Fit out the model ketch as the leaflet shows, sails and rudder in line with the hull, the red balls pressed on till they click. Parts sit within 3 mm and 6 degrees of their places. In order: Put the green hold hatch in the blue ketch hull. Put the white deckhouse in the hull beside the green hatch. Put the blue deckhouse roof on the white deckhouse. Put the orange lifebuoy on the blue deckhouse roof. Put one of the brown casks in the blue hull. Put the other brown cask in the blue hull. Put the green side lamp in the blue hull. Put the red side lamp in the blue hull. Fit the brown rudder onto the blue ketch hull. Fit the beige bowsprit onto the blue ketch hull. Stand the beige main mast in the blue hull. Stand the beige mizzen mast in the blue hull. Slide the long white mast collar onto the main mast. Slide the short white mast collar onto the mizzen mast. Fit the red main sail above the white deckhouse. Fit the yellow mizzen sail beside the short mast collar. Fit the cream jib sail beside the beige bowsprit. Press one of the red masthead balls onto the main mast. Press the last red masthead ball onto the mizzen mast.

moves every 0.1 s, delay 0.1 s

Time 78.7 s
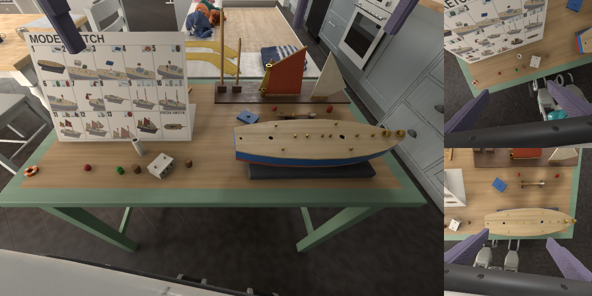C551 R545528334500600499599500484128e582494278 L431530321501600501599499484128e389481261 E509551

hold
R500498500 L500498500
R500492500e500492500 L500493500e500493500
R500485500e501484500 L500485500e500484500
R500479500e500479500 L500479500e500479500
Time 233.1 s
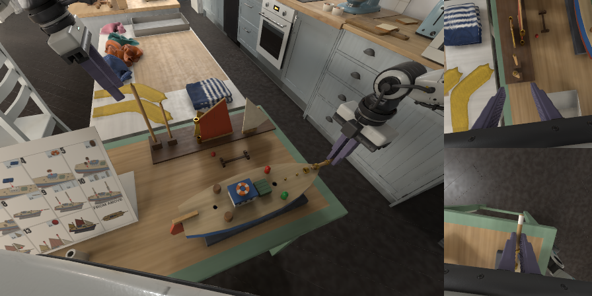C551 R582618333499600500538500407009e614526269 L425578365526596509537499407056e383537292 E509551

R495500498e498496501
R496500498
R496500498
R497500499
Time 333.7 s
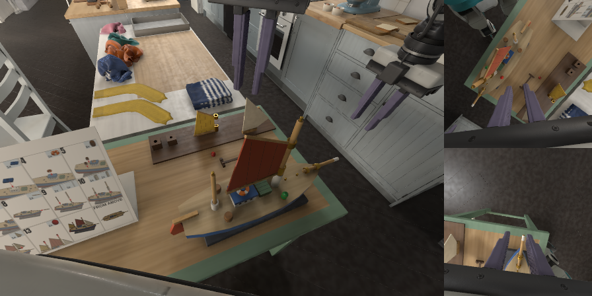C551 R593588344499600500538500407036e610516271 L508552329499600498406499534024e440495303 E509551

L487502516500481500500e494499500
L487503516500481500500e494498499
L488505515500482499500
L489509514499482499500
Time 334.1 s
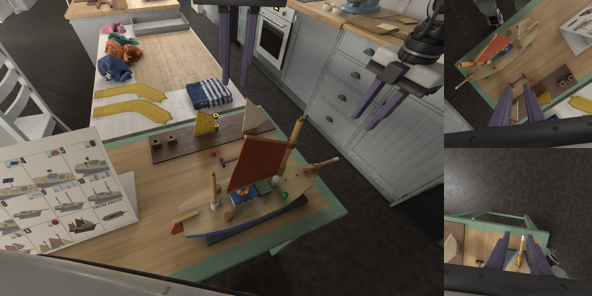C551 R593588344499600500538500407036e610516271 L503553336500600497400500506024e436496303 E509551

L490512513498481499500
L492513512498481498500
L492513512498482498500
L491514511498482498500e492505502
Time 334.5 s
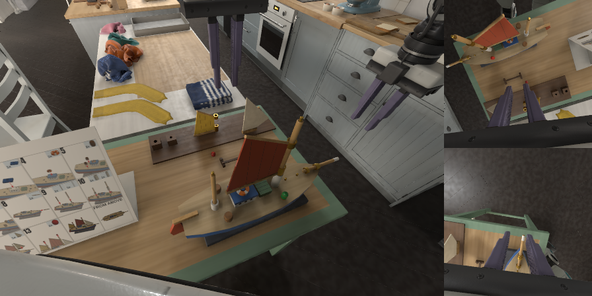C551 R593588344499600500538500407036e610516271 L499559341504600494403502477024e433499305 E509551

L492513511498482498500e492504501
L491512512498482498500e492505502
L492513513498481498500e492506503
L492514513498481498500e492507503
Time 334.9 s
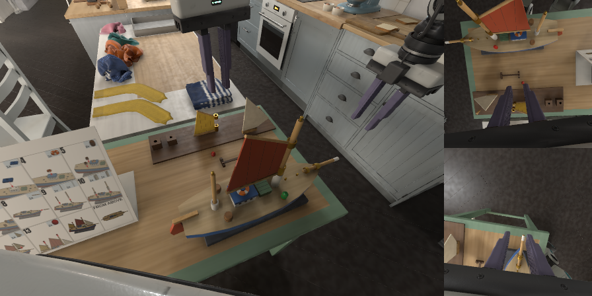C551 R593588344499600500538500407036e610516271 L496564346508599493411504454024e430501305 E509551

L491513512497482498500e491507503
L491513512497482497500e491507502
L491513513498481498500
L491513513498481498500
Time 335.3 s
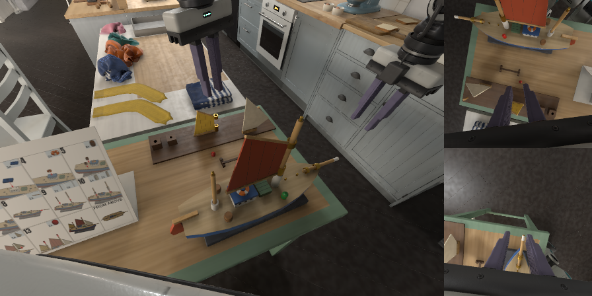C551 R593588344499600500538500407036e610516271 L492570352514599492431504428024e426505307 E509551

L492513513498482498500
L491513513498482498500
L491514512498482498500
L491513513498481498500e493505500
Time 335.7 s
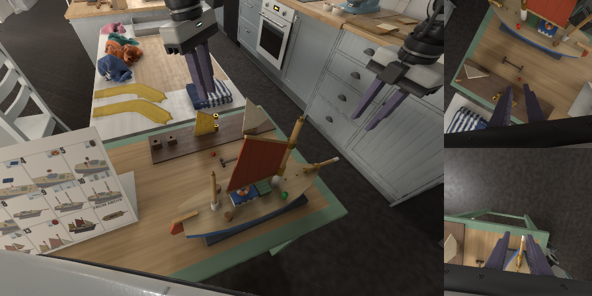C551 R593588344499600500538500407036e610516271 L488576358520598493453503412024e423508307 E509551

L491513513498481498500e494504500
L492513513498482498500e494505501
L491514513498482498500e494507501
L492514514498482498500e495507501
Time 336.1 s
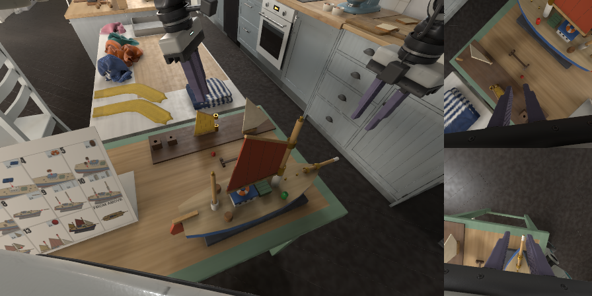C551 R593588344499600500538500407036e610516271 L484582364524597496480501402024e420511308 E509551

L493517518498481498500e498509503
L494522522499481498500e502511504
L495527524500482499500
L496528525501482499500
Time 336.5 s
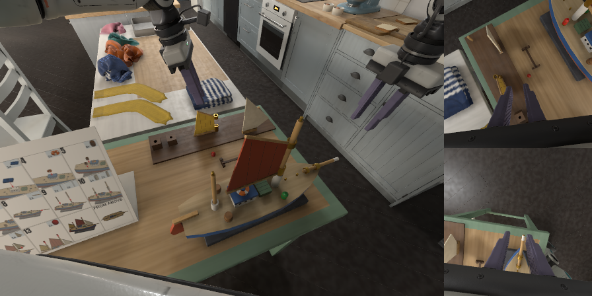C551 R593588344499600500538500407036e610516271 L481591373527596502509499400024e421516310 E509551

L497528527501481499500
L498528527501482499500
L499527522501487499500
L500523515501492499500
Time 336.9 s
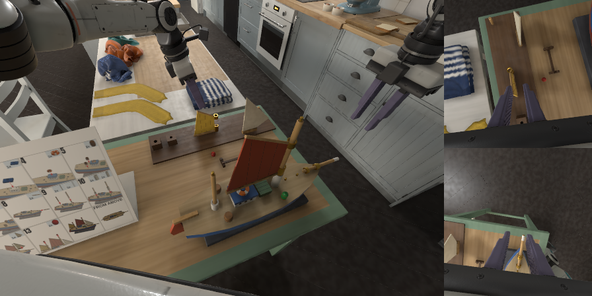C551 R593588344499600500538500407036e610516271 L480604384527596509533499406024e426525313 E509551

L501518509
L502513506
L502508504
L501504502
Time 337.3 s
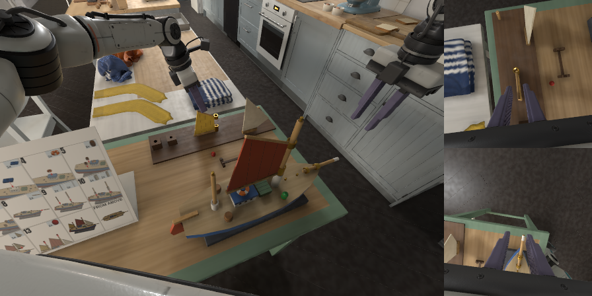C551 R593588344499600500538500407036e610516271 L481610387527596510536499407024e430530314 E509551

L500502500
hold
hold
hold
L501504501
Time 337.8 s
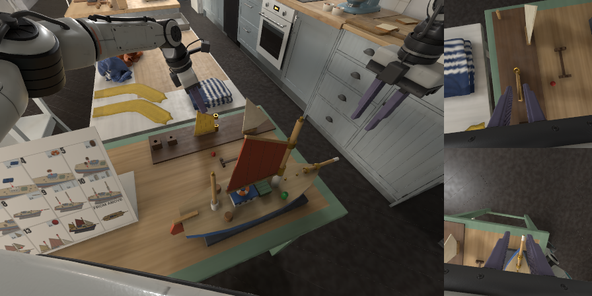C551 R593588344499600500538500407036e610516271 L481610387527596510536500407024e430530314 E509551

L502509501e508504502
L504516501e510507502
L505519502
L506522501500500500500
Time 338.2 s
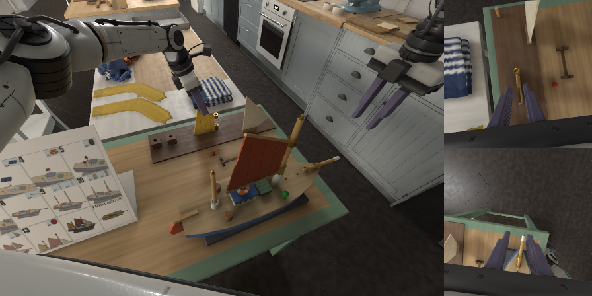C551 R593587344499600500538500407036e610516271 L482616388527596510536500407024e433533314 E509551

L506523502
L506519503
L505515502
L503510501
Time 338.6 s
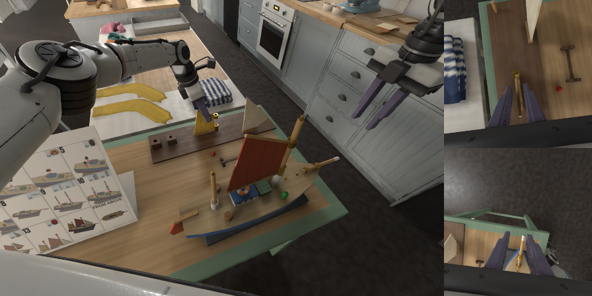C551 R593588344499600500538500407036e610516271 L485624388527596510536499407024e438540314 E509551

L502507501
L501504501
L501503500
hold
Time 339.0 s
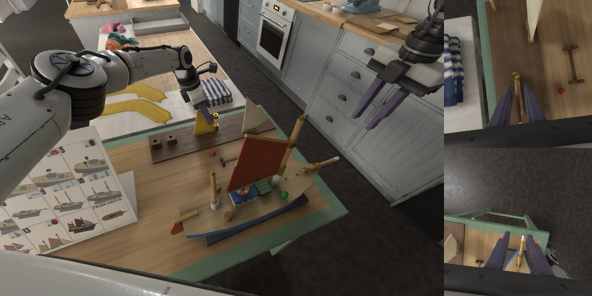C551 R593587344499600500538500407036e610516271 L485626389527596510536499407024e440542314 E509551

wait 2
L500499500500500500493
hold
L500500500
L500500500500500500493
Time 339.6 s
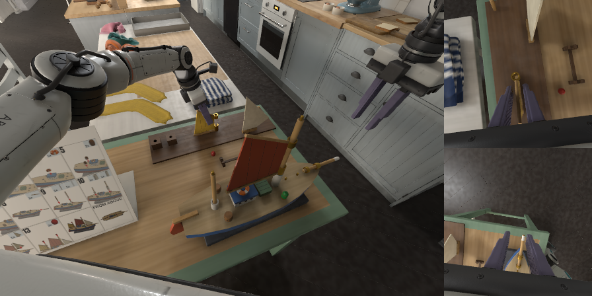C551 R593587344499600500538500407036e610516271 L485626389527596510536500407017e440542314 E509551

hold
L500500500500500500496
hold
L500500500500500500497
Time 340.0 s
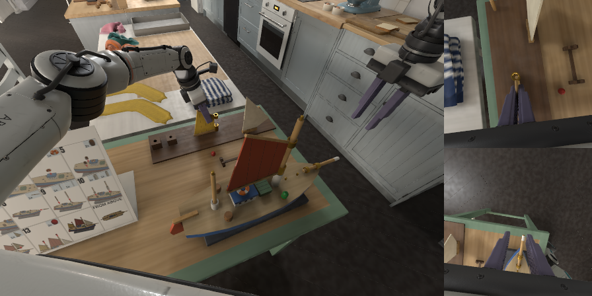C551 R593587344499600500538500407036e610516271 L485626389527596510536500407004e440542314 E509551

hold
hold
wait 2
L500496501
L500491501
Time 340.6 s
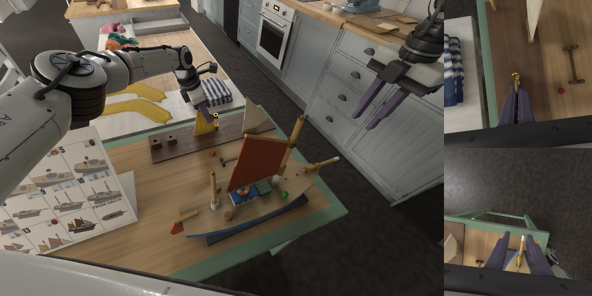C551 R593587344499600500538500407036e610516271 L485626389527596510536500407003e440542314 E509551

L500489500
L500490499
L500490499
L500489500
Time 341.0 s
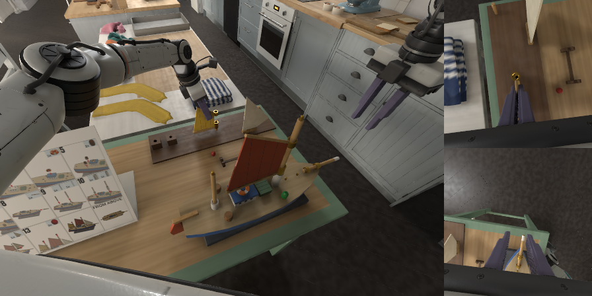C551 R593587344499600500538500407036e610516271 L485621389527596510536500407003e438538314 E509551

L500490500
L500490500
L500489500
L499488499
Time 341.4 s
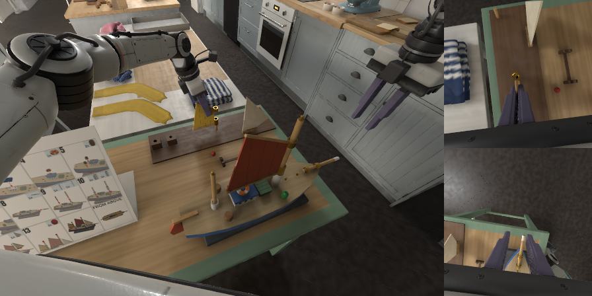C551 R593587344499600500538500407036e610516271 L485617389527596510536500407003e437536314 E509551

L498485496e492484499
L497480492
L496471485
L495465480
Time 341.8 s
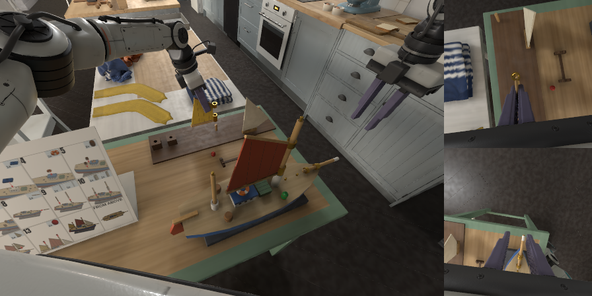C551 R593588344499600500538500407036e610516271 L484608385527596511536500407003e430527313 E509551

L494461479
L494461478e479469489
L495463476e480469487
L495467472e478472486
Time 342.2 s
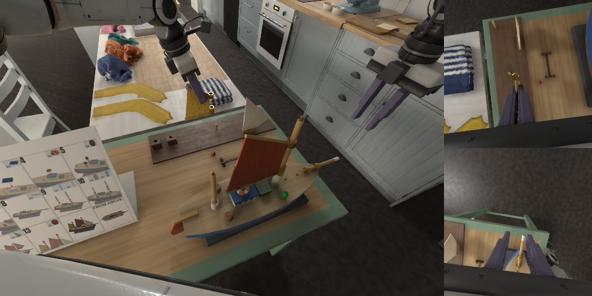C551 R593588344499600500538500407036e610516271 L482591375527596511536500407003e419513308 E509551

L494469468
L492471466
L493472465
L494472465e480480480
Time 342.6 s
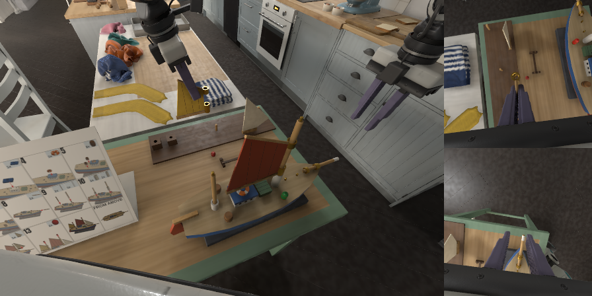C551 R593588344499600500538500407036e610516271 L479579361527596511536500407003e408503300 E509551

L494471466e482481479
L494471466e482484480
L494472466e483486480
L494473466e484488480
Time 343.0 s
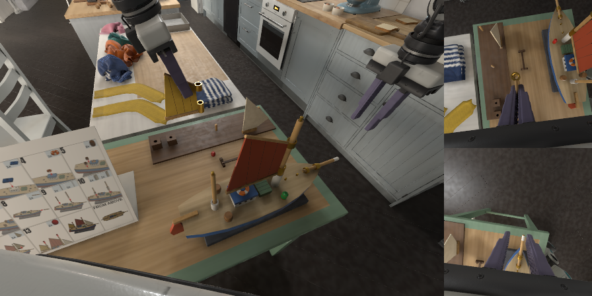C551 R593588344499600500538500407036e610516271 L476566346527596511536500407003e400496291 E509551

L497478463e486490481
L502484459e488491482
L507489458e492491484
L509492459e494491486
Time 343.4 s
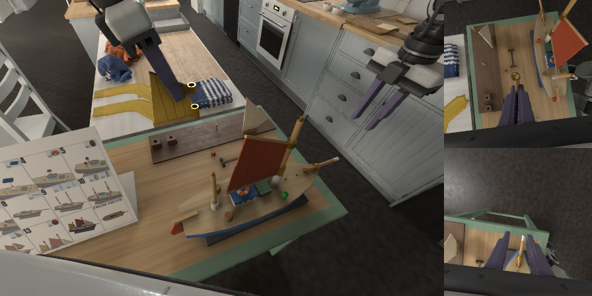C551 R593588344499600500538500407036e610516271 L476559331527596511536500407003e395492284 E509551

L509494459499500500500e495491487
L509495458e495497491
L511497457e496500496
L513500458
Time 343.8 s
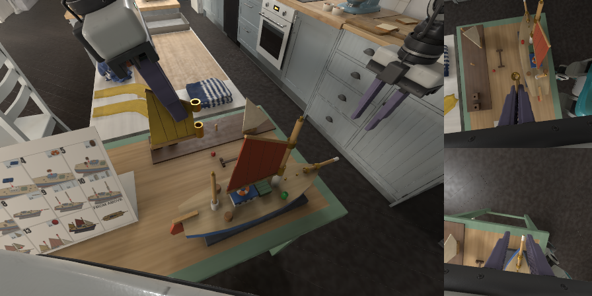C551 R593588344499600500538500407036e610516271 L481556310527596511537500407003e392489278 E509551

L513501464
L512502471
L509503479
L506502485
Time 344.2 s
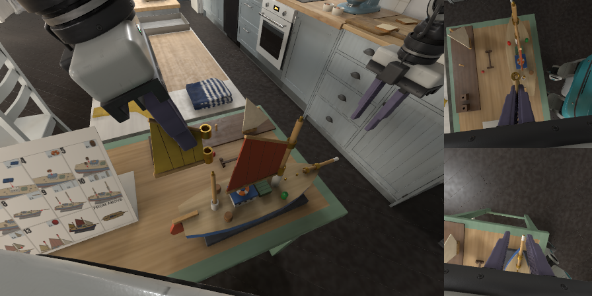C551 R593588344499600500538500407036e610516271 L486557298527596511537500407003e394487277 E509551

L504501491
L503500496
hold
L500500500
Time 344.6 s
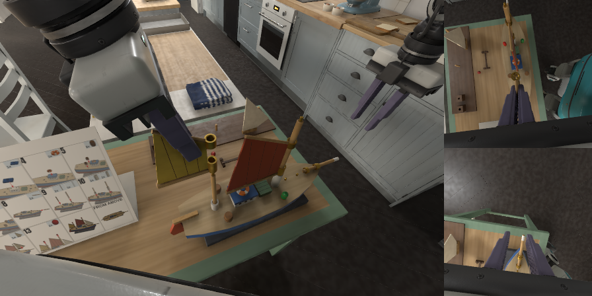C551 R593588344499600500538500407036e610516271 L488558294527596510536499407003e395485277 E509551

hold
hold
L500502500
L500504501
L499505501
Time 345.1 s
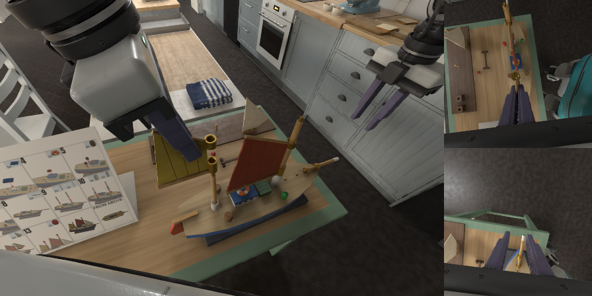C551 R593588344499600500538500407036e610516271 L488558295527596510536499407003e395485277 E509551

L499504500e501498498
L500504500
L501503500
L500502500
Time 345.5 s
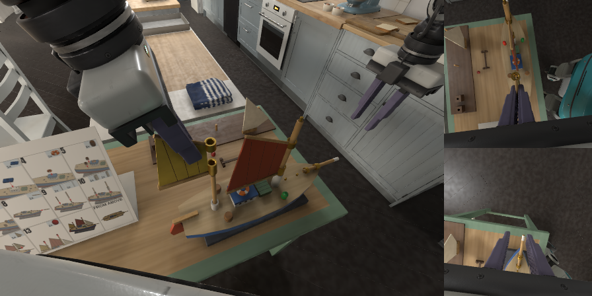C551 R593588344499600500538500407036e610516271 L488560295527596510536499407003e396485277 E509551

hold
hold
hold
L500502500
L500503500
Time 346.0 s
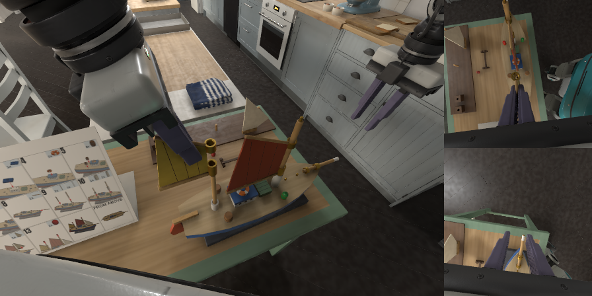C551 R593588344499600500538500407036e610516271 L487560295527596510536499407003e395485277 E509551

L500504500
L500504500
L500505500
L500505500
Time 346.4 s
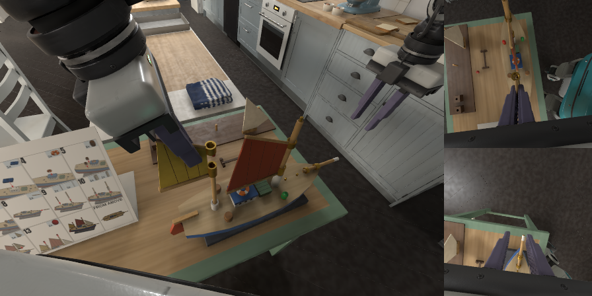C551 R593588344499600500538500407036e610516271 L487562295527596510536499407003e396486277 E509551

L500505500
L500504500
hold
L500501500
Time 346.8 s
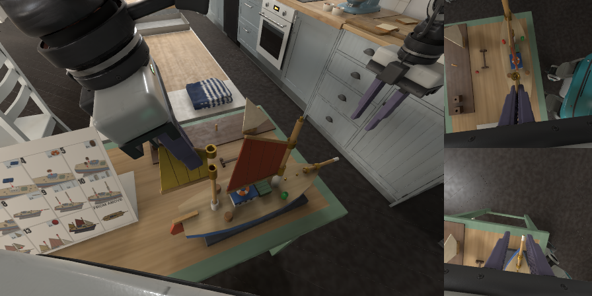C551 R593588344499600500538500407036e610516271 L487564295527596510536499407003e396486278 E509551

hold
hold
L500504500
L500508500
L500511500
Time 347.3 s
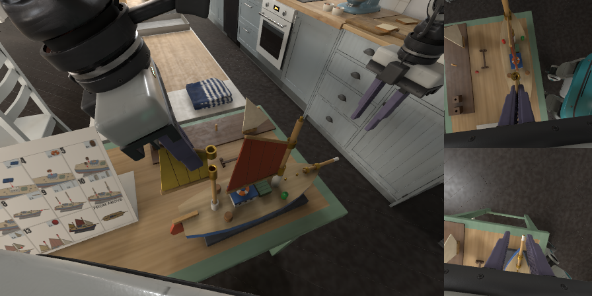C551 R593588344499600500538500407036e610516271 L487566295527596510536499407003e396486279 E509551

L500513500
L500514500
L500513500e504499502
L500512500
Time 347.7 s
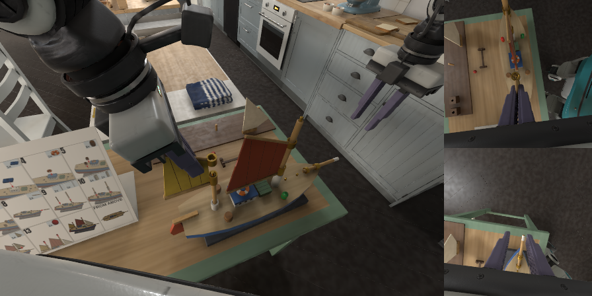C551 R593588344499600500538500407036e610516271 L487571295527596510536499407003e397487280 E509551

L500511500
L499509500
L499507500
hold
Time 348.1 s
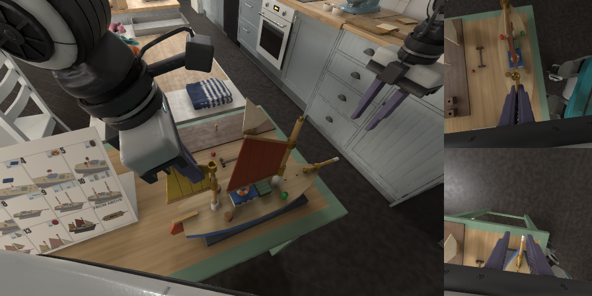C551 R593588344499600500538500407036e610516271 L487576295527596510536499407003e398487282 E509551

hold
hold
L500502500
L501504500
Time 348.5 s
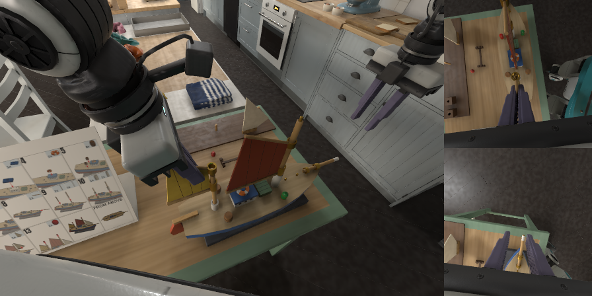C551 R593588344499600500538500407036e610516271 L487576295527596510536499407003e398487282 E509551

L501505500
L500504500
L500504500
L500504500
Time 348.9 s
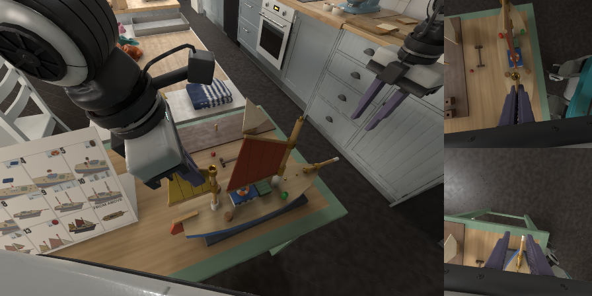C551 R593588344499600500538500407036e610516271 L488579295527596510536499407003e399488283 E509551

L500504500
L500505500
L500505500
L499505500
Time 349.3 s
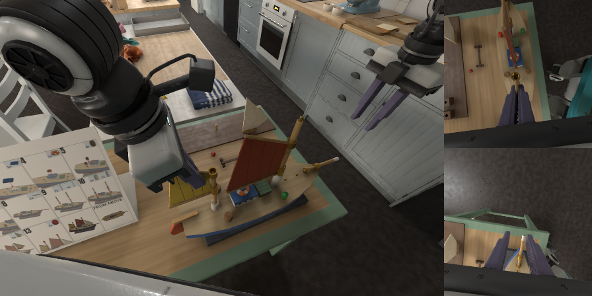C551 R593588344499600500538500407036e610516271 L488581295527596510536499407003e400488284 E509551

hold
hold
hold
L501504500
L501508500
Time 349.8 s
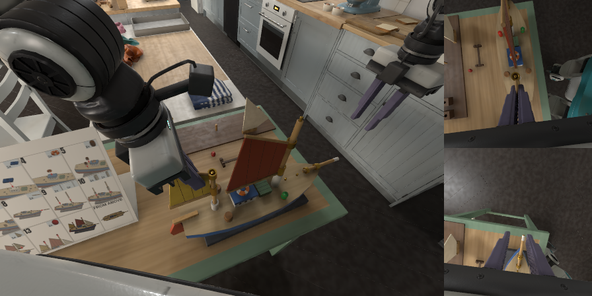C551 R593588344499600500538500407036e610516271 L487582295527596510536499407003e400488284 E509551

L501512500e507498503
L500513500
L500513500
L500513500
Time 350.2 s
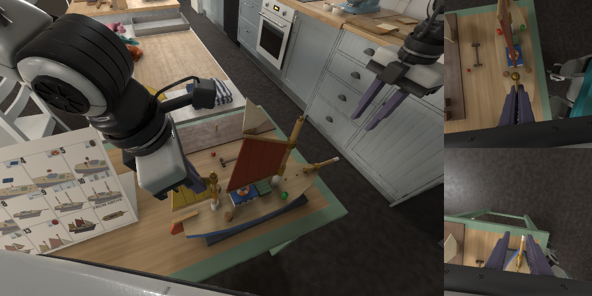C551 R593588344499600500538500407036e610516271 L488587295527596510536499407003e402488286 E509551

L500512499
L500510499e503506508
L500508499e500509508
L500506500e499509507
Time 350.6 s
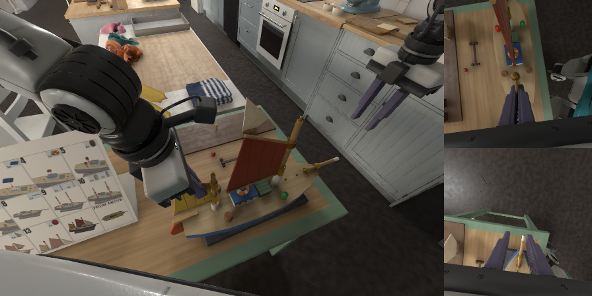C551 R593588344499600500538500407036e610516271 L488592294527596510536499407003e404491289 E509551

L500503500e499505504
Le500502501
L500500500
hold
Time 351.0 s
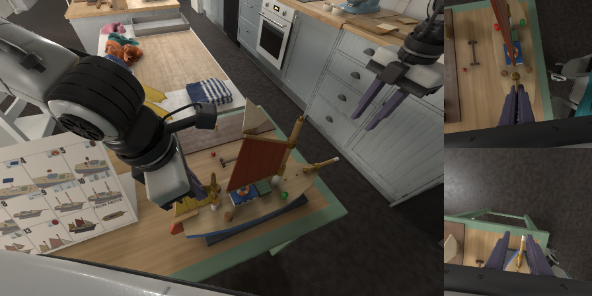C551 R593588344499600500538500407036e610516271 L488593294527596510536499407003e404492290 E509551

hold
L500501500
L500503500
L499504500
L499504500
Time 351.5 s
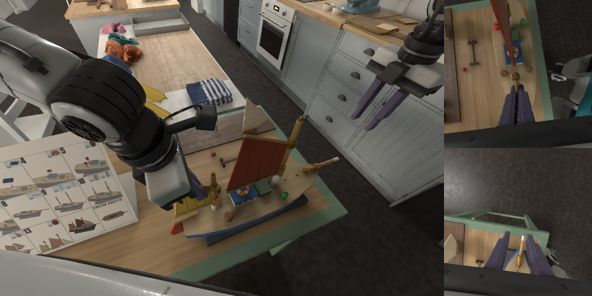C551 R593588344499600500538500407036e610516271 L488594295527596510536499407003e404492291 E509551

L500503501
L500502501
L500502501
hold
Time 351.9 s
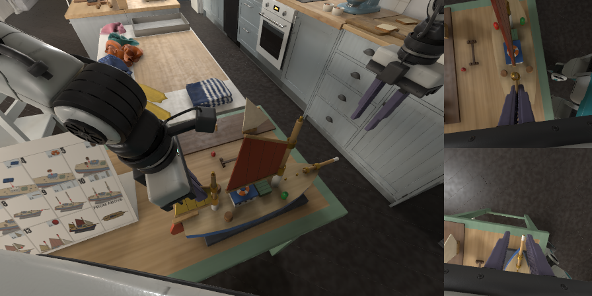C551 R593588344499600500538500407036e610516271 L488595295527596510536499407003e404493291 E509551

hold
L500502500500500500521
hold
hold
hold
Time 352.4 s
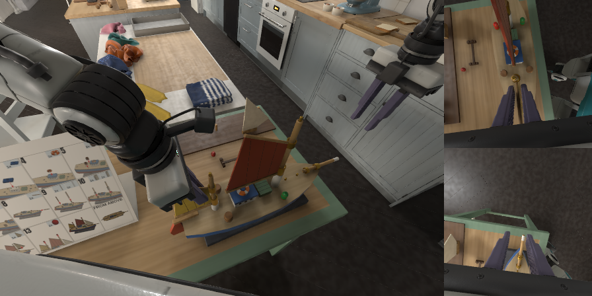C551 R593588344499600500538500407036e610516271 L487595295527596510536499407024e404493291 E509551

hold
hold
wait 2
L499495500
L499490500
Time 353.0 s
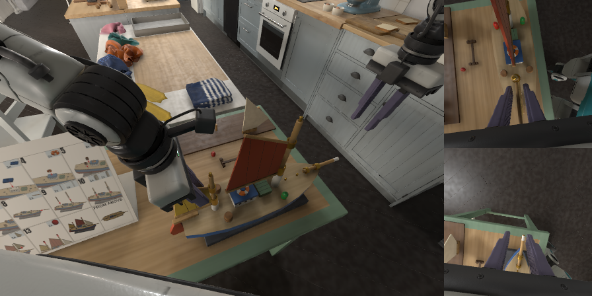C551 R593588344499600500538500407036e610516271 L487595295527596510536499407024e403493291 E509551

L498484499
L498481499
L498483499
L498488499
